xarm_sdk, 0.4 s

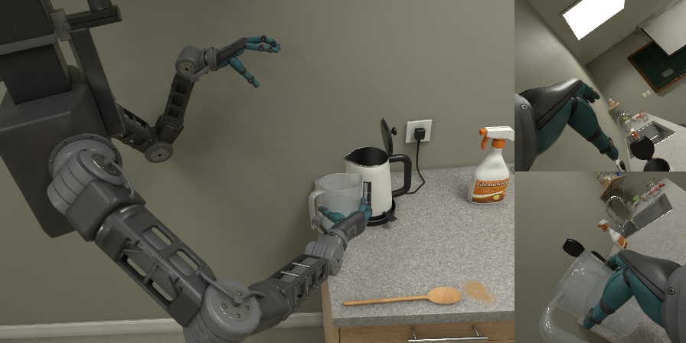R 605 -162 180, 25 95 -17, 97 -25 0, 96, tips 14 -9 124, 20 110 122, 3 109 125, -14 106 122. L 532 107 523, 71 -41 -57, -49 29 -82, 96, tips 15 12 123, 21 -106 124, 4 -106 125, -13 -107 122. Base. Camera 151 -905 890, 25 80 -55, 92 -37 -13
right.set_servo_cartesian([604.9, -161.9, 179.9, -178.6, -79.9, 73.9])
right.set_gripper_position(850)
right.move_thumb(14.0, -9.4, 123.8)
right.move_index(20.0, 109.7, 122.1)
right.move_middle(2.7, 108.5, 124.9)
right.move_ring(-14.0, 105.9, 122.2)
left.set_servo_cartesian([531.8, 107.0, 522.5, -124.8, 0.1, -120.0])
left.set_gripper_position(850)
left.move_thumb(15.1, 12.0, 123.1)
left.move_index(21.1, -105.7, 124.2)
left.move_middle(4.0, -106.2, 125.3)
left.move_ring(-12.5, -106.9, 121.5)
base.move(0.0, 0.0, 0.0)

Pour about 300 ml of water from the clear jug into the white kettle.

right.set_servo_cartesian([603.5, -156.9, 183.1, -178.5, -80.3, 73.6])
right.set_gripper_position(782)
right.move_thumb(16.9, 30.0, 126.6)
right.move_index(20.5, 92.9, 126.6)
right.move_middle(4.3, 93.6, 126.3)
right.move_ring(-13.4, 95.0, 124.2)
left.set_servo_cartesian([532.2, 106.9, 522.8, -124.8, 0.1, -120.0])
base.move(-0.1, 0.1, 0.0)
